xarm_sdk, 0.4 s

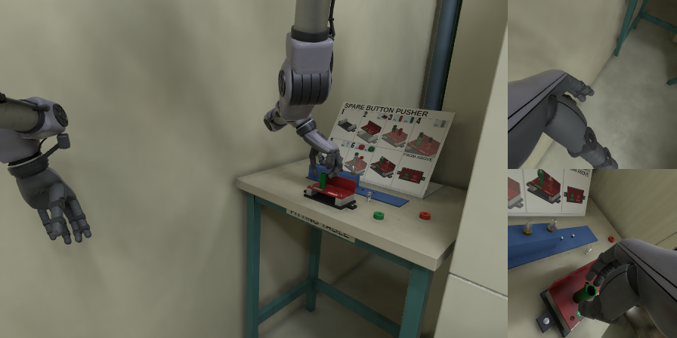R 412 -409 944, -1 1 -100, -48 -87 0, 32, tips 15 23 124, 23 70 125, 5 70 125, -11 41 64, -27 39 57. L 129 230 934, -52 -32 -79, -84 1 54, 96, tips 15 12 123, 26 -105 124, 5 -106 125, -16 -106 122, -40 -102 103. Base. Camera -488 -38 1253, 94 -15 -30, -16 -99 1
right.set_servo_cartesian([412.2, -408.7, 943.9, -179.7, 0.5, -29.0])
right.set_gripper_position(284)
right.move_thumb(14.7, 22.8, 124.3)
right.move_index(22.5, 69.8, 124.9)
right.move_middle(5.0, 69.9, 125.2)
right.move_ring(-11.4, 40.7, 64.0)
right.move_little(-27.3, 38.5, 57.4)
left.set_servo_cartesian([129.1, 230.2, 934.2, 145.6, -16.1, -80.2])
left.set_gripper_position(850)
left.move_thumb(15.0, 12.0, 123.1)
left.move_index(25.9, -105.4, 124.4)
left.move_middle(5.0, -106.2, 125.3)
left.move_ring(-16.1, -106.3, 121.7)
left.move_little(-39.7, -102.0, 103.2)
base.move(0.0, 0.0, 0.0)

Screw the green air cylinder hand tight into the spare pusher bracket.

right.set_servo_cartesian([411.6, -407.7, 943.4, -179.8, -0.1, 24.6])
right.set_gripper_position(283)
right.move_thumb(14.8, 22.9, 124.3)
right.move_index(22.9, 69.8, 124.9)
right.move_middle(5.0, 69.7, 125.3)
right.move_ring(-11.5, 40.5, 66.2)
right.move_little(-27.4, 37.8, 59.7)
left.set_servo_cartesian([128.8, 230.0, 934.0, 145.6, -16.1, -80.2])
base.move(0.1, -0.1, 0.0)
